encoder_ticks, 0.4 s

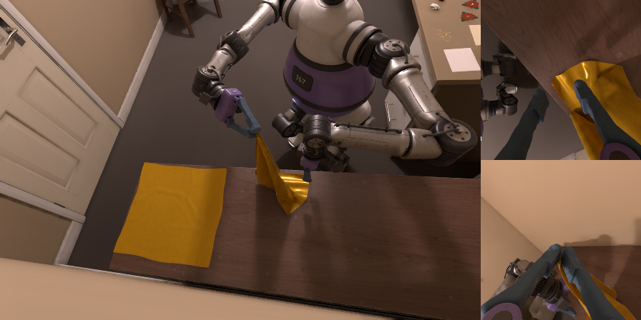R joints 90 -15 -48 40 -64 52 0, 577 250 1161, -1 100 -8, 61 -6 -79, 1. L joints 93 65 -84 111 91 -98 -19, 449 339 892, 5 4 -100, 91 42 6, 40. Torso joints 104. Camera 754 577 1688, -17 -47 -87, -79 60 -17
3066,1878,1506,2504,1314,2641,2052,1,3110,2784,1097,3315,3087,935,1836,40,104

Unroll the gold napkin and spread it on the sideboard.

3067,1878,1506,2505,1314,2641,2053,0,3069,2764,1088,3302,3090,967,2007,40,104
